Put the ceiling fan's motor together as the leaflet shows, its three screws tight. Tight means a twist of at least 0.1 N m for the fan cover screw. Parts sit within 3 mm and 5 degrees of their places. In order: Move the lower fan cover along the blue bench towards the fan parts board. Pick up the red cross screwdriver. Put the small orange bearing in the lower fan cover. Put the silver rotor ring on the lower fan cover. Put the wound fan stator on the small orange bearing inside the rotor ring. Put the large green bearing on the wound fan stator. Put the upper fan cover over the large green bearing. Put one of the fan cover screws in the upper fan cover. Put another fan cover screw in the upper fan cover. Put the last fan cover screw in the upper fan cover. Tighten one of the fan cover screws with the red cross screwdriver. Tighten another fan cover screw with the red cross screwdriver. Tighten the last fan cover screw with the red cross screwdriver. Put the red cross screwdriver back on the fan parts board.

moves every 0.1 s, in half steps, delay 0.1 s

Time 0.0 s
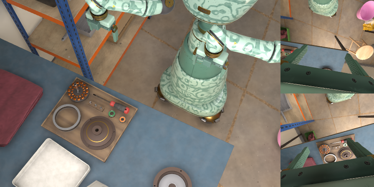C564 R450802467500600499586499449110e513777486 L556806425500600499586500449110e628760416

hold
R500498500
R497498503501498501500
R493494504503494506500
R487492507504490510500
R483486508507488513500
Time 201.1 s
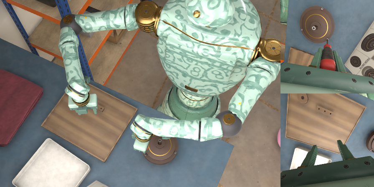C564 R432840393501600499600499507058e419783465 L492840357499600500447500415029e564780355

L502502499501624502500e502528503
L502502499500624503500
L501502502498624501500
L500502500498624501500
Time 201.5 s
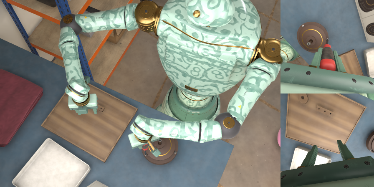C564 R432840393501600499600499507058e419782465 L493840356500600502400500500029e564785356

L500500500500624500500
L502500499501624502500
L502500499500622503500
L502500499500624503500
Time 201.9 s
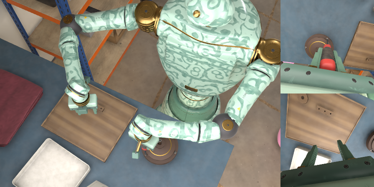C564 R432840393501600499600499507058e419782465 L493840355501600502438499579029e564791357

L500500500498612501500
L500492500
L500486500500500500500
L500486500500440500500
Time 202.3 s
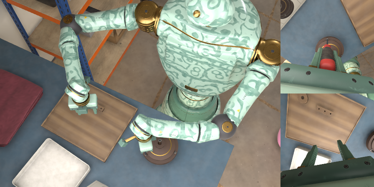C564 R432840393501600499600499507058e419782465 L492839355501600501482500598029e564792358

L501494502500400500500
L501498502500384500500
L500498500500382500500
L500498500500380500500
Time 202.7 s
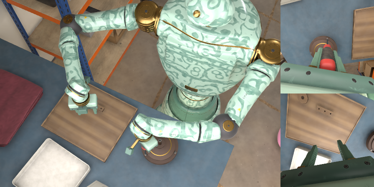C564 R432840393501600499600499507058e419782465 L493838355501600502422499563029e564787356

L500498500500378500500
L498498501500380500500
L500498503500380500500
L501498502500380500500
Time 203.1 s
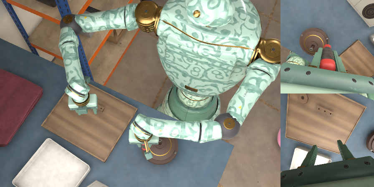C564 R432840393501600499600499507058e419782465 L492838356499600501402499481029e564782355

L501498502500380500500
L500498500500380500500
L500498500500380500500
L500498500501380502500
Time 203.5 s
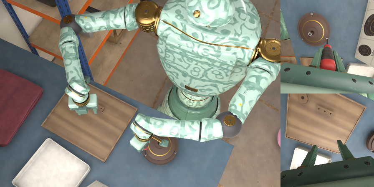C564 R432840393501600499600499507058e419782465 L492838356499600500452499412029e564777354

L503498500500380500500e498464501
L503498500500380500500e495462504
L500498500500380500500e495466506
L500498500500378500500e495468506
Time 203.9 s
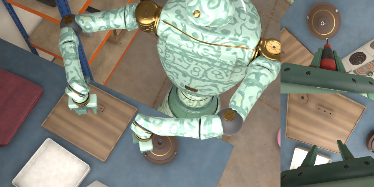C564 R432840393501600499600499507058e419782465 L492838356499600499537499407029e563770355

L503498500500380500500e493468508
L501498502500380500500e493468510
L501496502501380502500e491468512
L501498502500378500500
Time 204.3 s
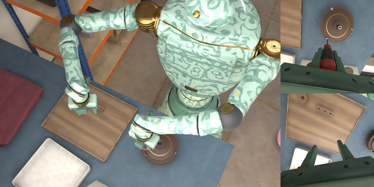C564 R432840393501600499600499507058e419782465 L491838355500600498595499469029e562763357

L500496500500388500500e493484508
L500498500500428500500e498498501
hold
L502498499498496501500
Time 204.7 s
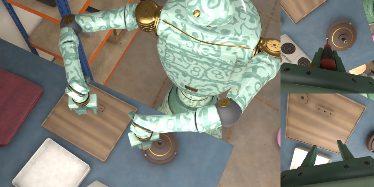C564 R432840393501600499600499507058e419782465 L491838355501600499594499534029e561761358

hold
L501498502
L501500502
L501506502
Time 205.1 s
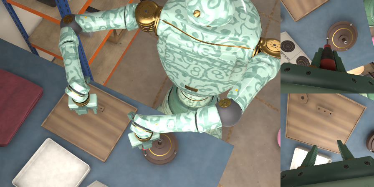C564 R432840393501600499600499507058e419782465 L492838355501600499594500534029e561761358

L502512503500508500500
L502510503500550500500
L501504502500594500500
L500502500500618500500
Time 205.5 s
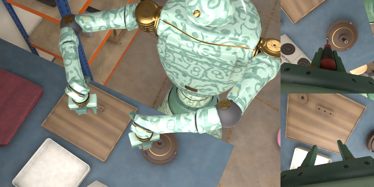C564 R432840393501600499600499507058e419782465 L492840356500600498600500500029e562765357

L500502500502622499500
L500502500500624500500
L501502502500624500500
L501502502500624500500
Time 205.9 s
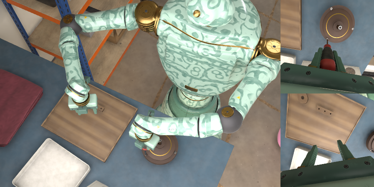C564 R432840393501600499600499507058e419782465 L491840356499600498571500429029e564772355

L500502500500624500500
L500502500500624500500e502526499
L501502502500622500500
L501502502500624500500
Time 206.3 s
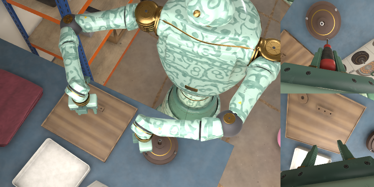C564 R432840393501600499600499507058e419782465 L492840356498600500488500401029e565778354

L500502500500624500500
L500502500500624500500
L501502502498624501500
L501502502498624501500
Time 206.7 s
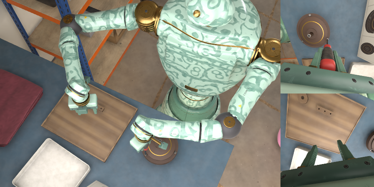C564 R432840393501600499600499507058e419782465 L492840356499600501415500447029e565784355

L503502500498622501500
L502502499500624500500
L502502499500624500500
L501502502498624501500
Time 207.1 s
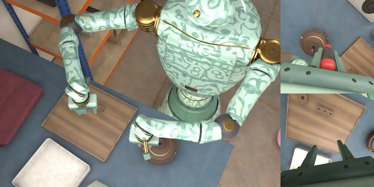C564 R432840393501600499600499507058e419782465 L493840356500600502406499533029e564789356

L503502500498624501500
L502502499500624500500
L500500500500614500500
L500494500
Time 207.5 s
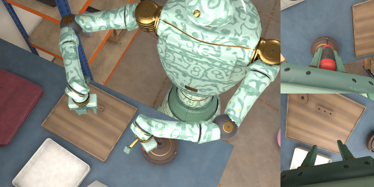C564 R432840393501600499600499507058e419782465 L493840355501600502467499594029e564794358

L503486500499500498500
L502486499500440500500
L500494503500400500500
L498498501500384500500
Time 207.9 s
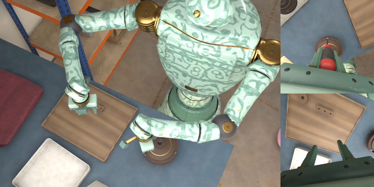C564 R432840393501600499600499507058e419782465 L493839355501600501446499584029e564791357

L500498500500382500500
L501498502500380500500
L501498502500378500500
L501498502500380500500
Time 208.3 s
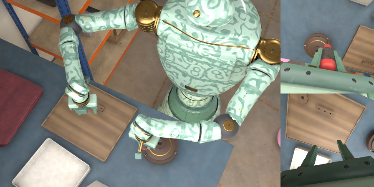C564 R432840393501600499600499507058e419782465 L493839356500600501403499524029e565786355

L501498502500380500500
L500498503500380500500
L498498501500380500500
L500498500500380500500
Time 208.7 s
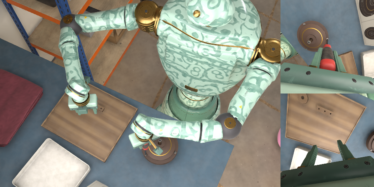C564 R432840393501600499600499507058e419782465 L492839356499600501419499441029e565781355

L500498500500380500500
L501498502500380500500e497464500
L501498502500380500500
L501496502501380502500
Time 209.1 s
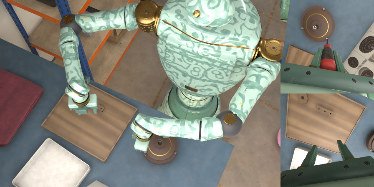C564 R432840393501600499600499507058e419782465 L492839356499600499494499400029e564774354

L501496502501378502500
L503496500500380500500
L502496499500380500500
L500498500500380500500
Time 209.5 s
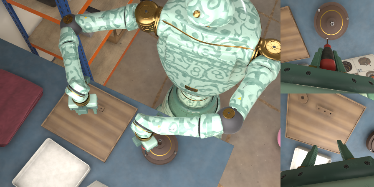C564 R432840393501600499600499507058e419782465 L492838356500600498573499432029e563768355

L500500500500380500500
L501500502500380500500e488466514
L500498500501386502500e489462516
L500496500500428500500e493478510
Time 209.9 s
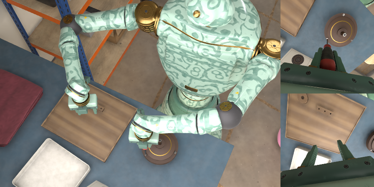C564 R432840393501600499600499507058e419782465 L491839355501600499598499522029e561761358

L502496499500472500500
hold
hold
L501508502
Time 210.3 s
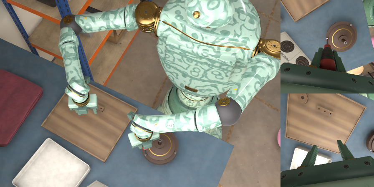C564 R432840393501600499600499507058e419783465 L492838355501600499594499534029e561760359

L503516500498508501500
L502512499498544501500
L502504499500582500500
L500502500500602500500
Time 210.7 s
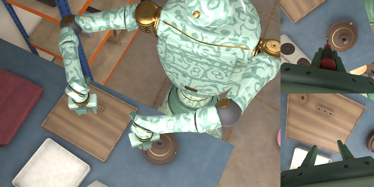C564 R432840393501600499600499507058e419783465 L492840355500600498599500514029e561764357

L500502500500606500500
L500502500500606500500
L500502500500606500500e506524495
L501502502500608500500
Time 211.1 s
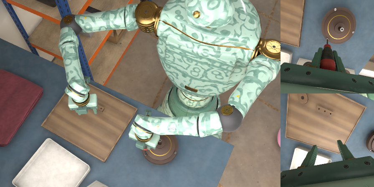C564 R432840393501600499600499507058e419782465 L491840356499600499575500434029e563770355

L501502502499608498500
L502502499499606498500
L502502499500606500500
L502502499500606500500
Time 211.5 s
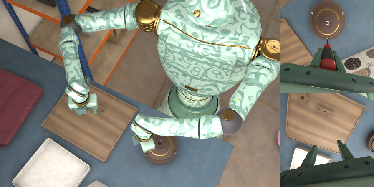C564 R432840393501600499600499507058e420782465 L492840356498600500507500400029e564775354

L503502500500604500500
L500502500499592498500
L500502500497580500500
L503502500498574501500
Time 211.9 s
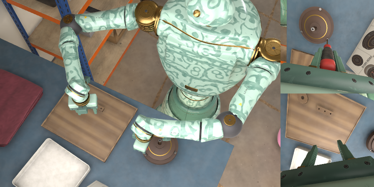C564 R432840393501600499600499507058e420782465 L492840356499600501443500418029e565780355

L503502500498572501500
L502502499500570500500
L500502500499566498500
L500502500499542498500
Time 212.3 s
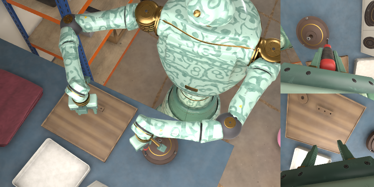C564 R432840393501600499600499507058e420782465 L493840356498600502413500451029e565783355

L500502500497518500500
hold
hold
L502502499500526500500
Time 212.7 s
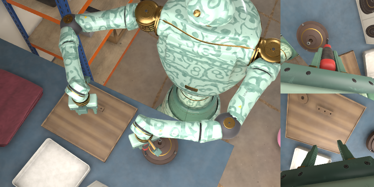C564 R432840393501600499600499507058e420782465 L493840356499600501407500463029e565784355

L502502499500552500500
L502502499498566501500
L501502502498562501500
L500502500498540501500
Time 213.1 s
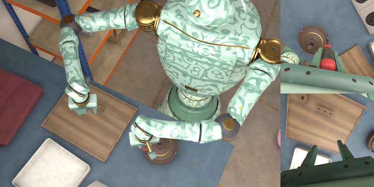C564 R432840393501600499600499507058e420782465 L493840356499600502400499499029e565787355

hold
hold
hold
L500504500498540501500
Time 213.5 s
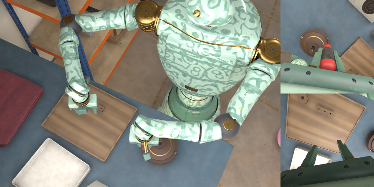C564 R432840393501600499600499507058e420782465 L493840356499600502401499511029e565787356

L502504499500580500500
L503504500500598500500
L503502500498598501500
L501502502498598501500
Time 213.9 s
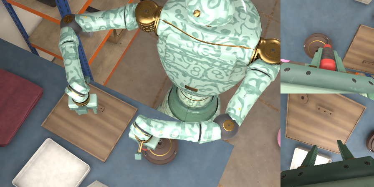C564 R432840393501600499600499507058e420782465 L493840356500600502421499561029e565790357

L500502500500592500500
L500502500500560500500
hold
hold
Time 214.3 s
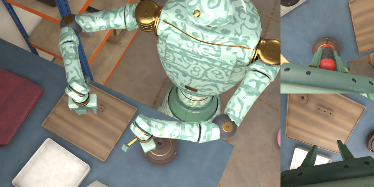C564 R432840393501600499600499507058e420782465 L493840355501600501463499593029e564793358

hold
L500494500500488500500
L501488502500472500500
L501488502500438500500
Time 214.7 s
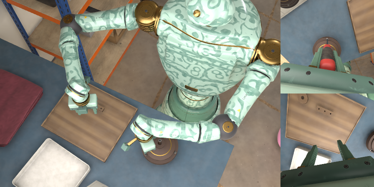C564 R432840393501600499600499507058e420782465 L493840355501600501457499590029e564792357

L501492502499406498500
L500498500500392500500e501470492
L498498501500390500500
L500498500500388500500
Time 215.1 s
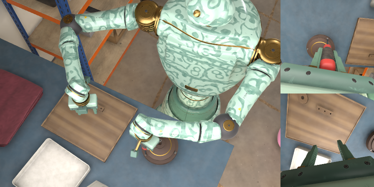C564 R432840393501600499600499507058e420782465 L493839356500600501411499545029e565786356

L501498502500388500500
L501498502500388500500
L500498500500388500500
L500498500500388500500
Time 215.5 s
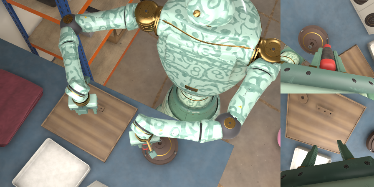C564 R432840393501600499600499507058e420782465 L493839356499600501406499466029e565781355

L500498500500388500500
L501498502500388500500
L500496500500388500500
L500498500501388502500
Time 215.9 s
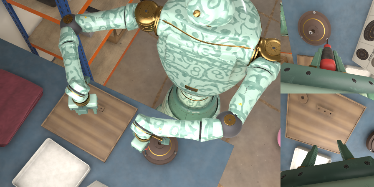C564 R432840393501600499600499507058e420782465 L492839356499600500461499408029e564776354

L500498500501388502500
L503498500500388500500e495466504
L501498502500398500500e494466505
L501504502500434500500
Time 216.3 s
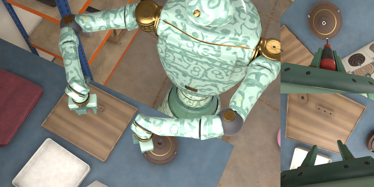C564 R432840393501600499600499507058e420782465 L492839356499600498548499412029e564770355

L501512502500480500500
L500510500500522500500
L500504500500544500500
L500502500500534500500
